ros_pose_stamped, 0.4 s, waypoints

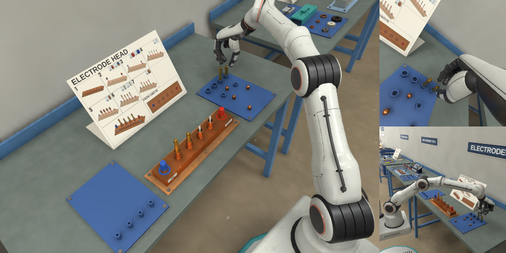R 765 -340 93, 1 0 -100, 99 13 1, 23, tips 21 44 177, 34 88 178, 9 88 177, -14 57 94, -30 55 85. Base. Camera 46 449 826, 54 -41 -73, -66 -75 -7
pose: {position: {x: 0.7646, y: -0.3401, z: 0.0930}, orientation: {x: 0.661, y: 0.750, z: 0.002, w: 0.002}}
gripper: {position: 0.0227}
thumb: {thumb_x: 0.0213, thumb_y: 0.0444, thumb_z: 0.1769}
index: {index_x: 0.0337, index_y: 0.0885, index_z: 0.1782}
middle: {middle_x: 0.0090, middle_y: 0.0883, middle_z: 0.1775}
ring: {ring_x: -0.0139, ring_y: 0.0571, ring_z: 0.0940}
little: {little_x: -0.0301, little_y: 0.0553, little_z: 0.0845}
base: {forward: 0.0000, left: 0.0000, turn_left: 0.000}

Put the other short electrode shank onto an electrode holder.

pose: {position: {x: 0.7651, y: -0.3415, z: 0.0529}, orientation: {x: 0.661, y: 0.750, z: 0.002, w: 0.002}}
thumb: {thumb_x: 0.0211, thumb_y: 0.0445, thumb_z: 0.1769}
index: {index_x: 0.0341, index_y: 0.0891, index_z: 0.1782}
middle: {middle_x: 0.0090, middle_y: 0.0888, middle_z: 0.1775}
ring: {ring_x: -0.0140, ring_y: 0.0572, ring_z: 0.0940}
little: {little_x: -0.0301, little_y: 0.0553, little_z: 0.0843}
base: {forward: 0.0001, left: -0.0002, turn_left: 0.000}
